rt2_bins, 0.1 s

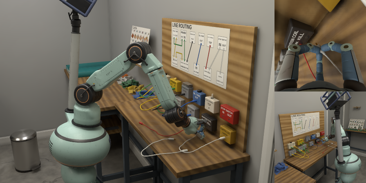R 515 -286 34, 77 21 -61, -59 -16 -79, 7, tips 0 -9 129, 12 4 132, -12 4 132. Base. Camera -290 -1508 714, 33 90 -29, 94 -35 -2

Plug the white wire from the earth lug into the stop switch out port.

0 128 128 130 128 129 128 255 128 128 128 128 128 128 128 128 128 128 128 128
